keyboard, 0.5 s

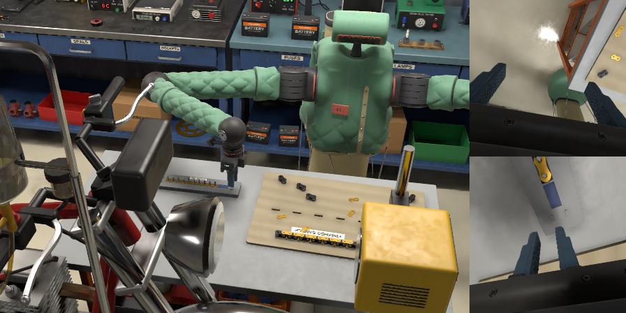R -21 1272 1542, -1 100 0, 33 0 94, 23. L 807 1063 1405, 0 100 0, -99 0 12, 110. Base. Camera 1342, -1 60 80, 100 1 0

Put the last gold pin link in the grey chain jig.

R> d96 r1 s48 e8 L> w1
